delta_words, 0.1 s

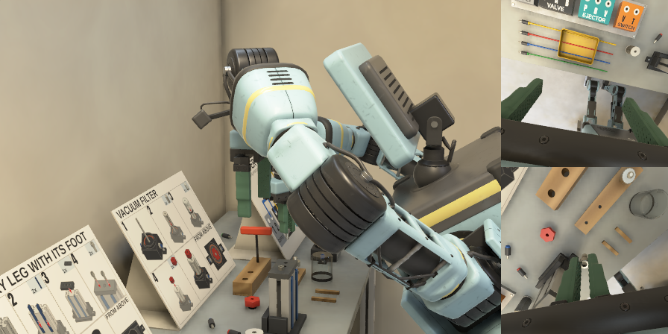R 79 495 1623, -1 100 1, 79 0 62, 12. L 2 294 1118, 0 100 0, 27 0 96, 110. Base. Camera 679, 0 21 98, 100 2 0

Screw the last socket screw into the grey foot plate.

R left 4 up 1 near 44 ccw 28 close 12 L right 0 B500500500
